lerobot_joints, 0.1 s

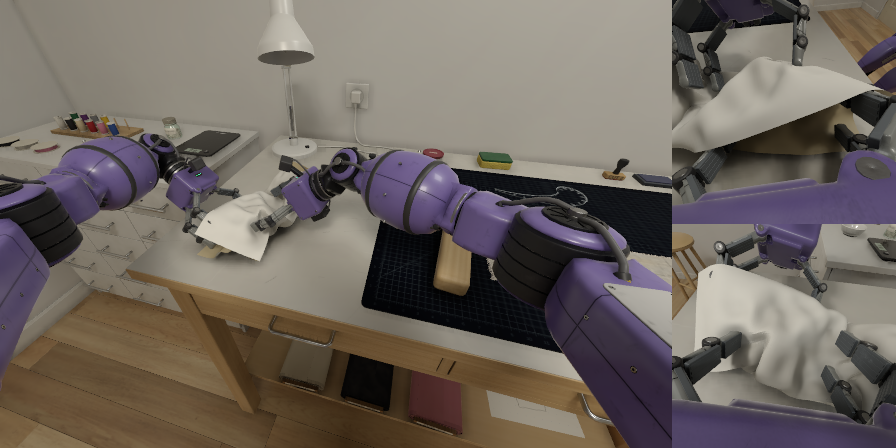R joints 108 21 -72 57 -60 44 -46, 654 320 39, -3 82 -57, 99 -4 -10, 126. L joints 81 71 -50 39 -45 103 -100, 623 381 19, -12 -80 -59, -99 3 15, 128. Torso joints 393. Camera 195 21 429, 75 21 -63, 26 -96 0
{"right_j1.pos": 107.7, "right_j2.pos": 21.2, "right_j3.pos": -71.8, "right_j4.pos": 57.2, "right_j5.pos": -60.0, "right_j6.pos": 43.6, "right_j7.pos": -45.6, "right_grip.pos": 99, "left_j1.pos": 80.9, "left_j2.pos": 70.7, "left_j3.pos": -50.5, "left_j4.pos": 38.5, "left_j5.pos": -44.6, "left_j6.pos": 103.1, "left_j7.pos": -100.0, "left_grip.pos": 100, "t1.pos": 393.5}

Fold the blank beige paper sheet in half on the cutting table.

{"right_j1.pos": 107.7, "right_j2.pos": 21.2, "right_j3.pos": -72.1, "right_j4.pos": 56.6, "right_j5.pos": -59.9, "right_j6.pos": 43.8, "right_j7.pos": -44.5, "right_grip.pos": 99, "left_j1.pos": 80.8, "left_j2.pos": 70.3, "left_j3.pos": -50.8, "left_j4.pos": 37.6, "left_j5.pos": -45.0, "left_j6.pos": 103.0, "left_j7.pos": -99.6, "left_grip.pos": 100, "t1.pos": 393.0}
